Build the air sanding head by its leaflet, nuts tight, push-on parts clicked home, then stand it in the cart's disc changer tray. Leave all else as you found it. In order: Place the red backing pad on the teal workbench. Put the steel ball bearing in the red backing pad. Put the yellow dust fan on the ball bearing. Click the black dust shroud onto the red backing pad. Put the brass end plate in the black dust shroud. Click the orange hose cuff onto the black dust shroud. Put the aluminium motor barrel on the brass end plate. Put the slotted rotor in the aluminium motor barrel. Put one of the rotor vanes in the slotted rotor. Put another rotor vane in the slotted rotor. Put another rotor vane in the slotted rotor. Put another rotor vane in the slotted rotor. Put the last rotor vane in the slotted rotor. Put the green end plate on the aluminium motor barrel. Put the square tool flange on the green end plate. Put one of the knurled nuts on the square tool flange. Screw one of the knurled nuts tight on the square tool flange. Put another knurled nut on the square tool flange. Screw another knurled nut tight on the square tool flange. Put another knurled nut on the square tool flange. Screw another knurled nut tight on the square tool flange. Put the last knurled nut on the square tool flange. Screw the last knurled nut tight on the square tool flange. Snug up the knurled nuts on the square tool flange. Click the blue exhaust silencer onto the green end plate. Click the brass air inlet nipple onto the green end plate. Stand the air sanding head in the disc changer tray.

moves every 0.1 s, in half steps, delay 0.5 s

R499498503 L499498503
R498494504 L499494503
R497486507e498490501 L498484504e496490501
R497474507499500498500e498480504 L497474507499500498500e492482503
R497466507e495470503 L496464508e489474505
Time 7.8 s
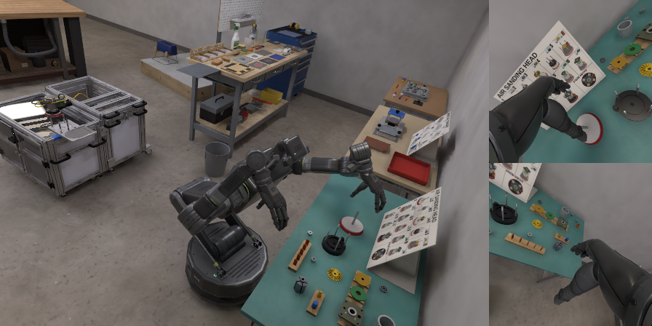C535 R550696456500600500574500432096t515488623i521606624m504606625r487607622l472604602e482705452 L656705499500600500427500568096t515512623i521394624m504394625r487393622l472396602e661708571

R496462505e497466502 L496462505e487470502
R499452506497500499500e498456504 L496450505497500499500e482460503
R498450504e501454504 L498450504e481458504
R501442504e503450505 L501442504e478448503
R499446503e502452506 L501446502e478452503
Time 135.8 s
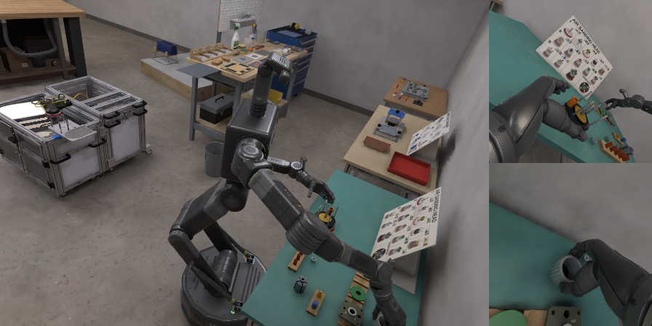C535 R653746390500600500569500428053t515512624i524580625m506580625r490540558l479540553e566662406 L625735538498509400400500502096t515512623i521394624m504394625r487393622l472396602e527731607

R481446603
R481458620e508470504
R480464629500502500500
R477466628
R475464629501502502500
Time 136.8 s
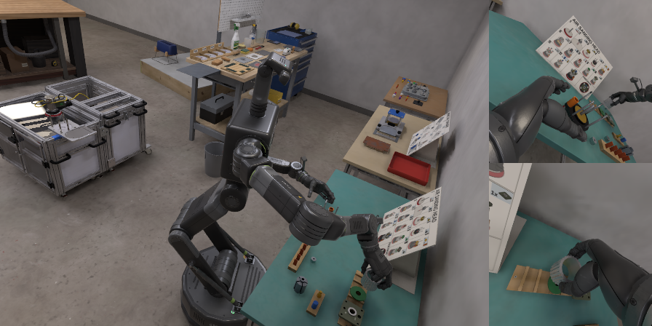C535 R646728427501600500568499426053t515512624i524580625m506580625r490543556l478542551e565652405 L625735538498509400400500502096t515512623i521394624m504394625r487393622l472396602e527731607

R474466628
R474464625
R472464624500502500500
R471466623
R472470624501502502500e550466607
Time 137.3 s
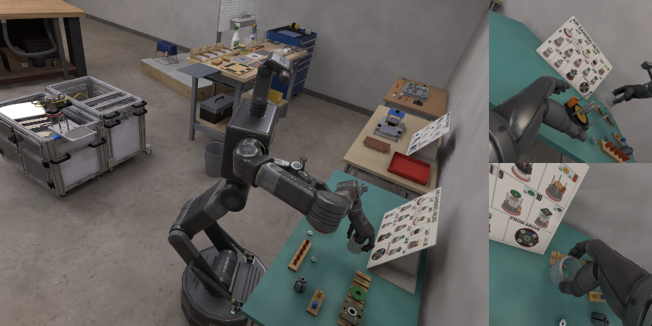C535 R639719460501600500567499425053t515512624i524580625m506580625r490543556l478542551e578648415 L625735538498509400400500502096t515512623i521394624m504394625r487393622l472396602e527731607

R476480616e541468608
R480508597e532498592
R484540572500502500500
R490560538
R495568513
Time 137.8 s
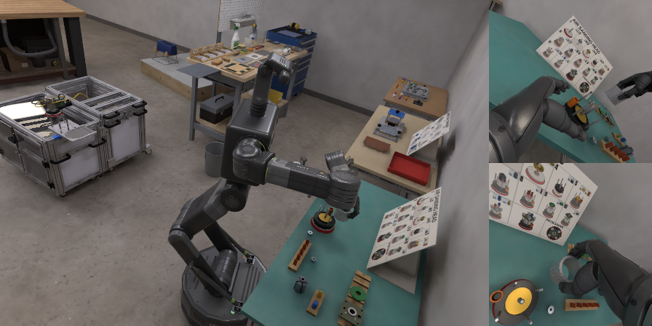C535 R632710494501600500565499424053t515512624i524580625m506580625r490543556l478542551e594644436 L625735538498509400400500502096t515512623i521394624m504394625r487393622l472396602e527731607

R499570498
R501564497
R500554500
R498540501
R497520499
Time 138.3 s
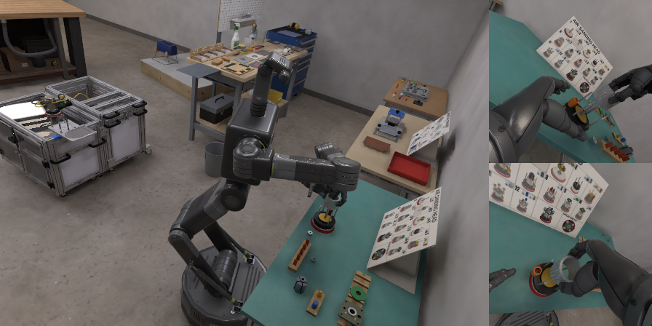C535 R628718514500600499564499423053t515512624i524580625m506580625r490543556l478542551e602645459 L625735538498509400400500502096t515512623i521394624m504394625r487393622l472396602e527731607

hold
hold
hold
hold
R499498496
